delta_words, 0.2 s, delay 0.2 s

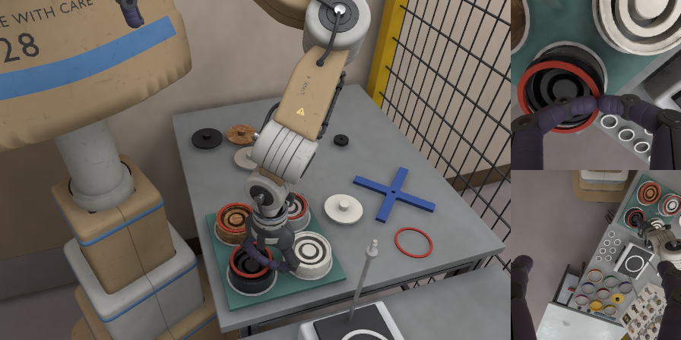R -179 155 342, 0 100 0, 78 0 63, 126, tips 0 -74 146, 0 74 147. L 20 669 431, 0 100 0, 88 0 -47, 0, tips 0 9 130, 0 -7 130. Base. Camera 740, -1 69 72, 100 1 0

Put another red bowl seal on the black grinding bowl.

R right 0 tipaway 0 L right 1 down 8 near 1t500496498i500505497 B500500500
